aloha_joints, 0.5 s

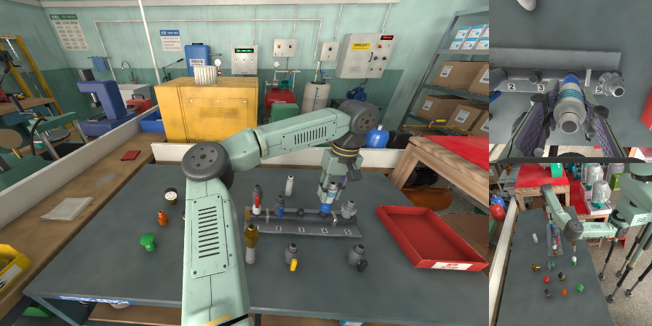R joints -19 107 76 94 72 101 102, 663 -256 135, 1 -1 -100, -1 -100 1, 31. Torso joints 614. Base. Camera 245 2 515, 84 1 -54, 2 -100 0
[-0.340, 1.868, 1.330, 1.641, 1.255, 1.771, 1.777, 0.26, 0.614, 0.000, 0.000, 0.000]

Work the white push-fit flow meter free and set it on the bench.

[-0.419, 1.893, 1.299, 1.731, 1.281, 1.685, 1.519, 0.17, 0.614, 0.000, 0.000, 0.000]
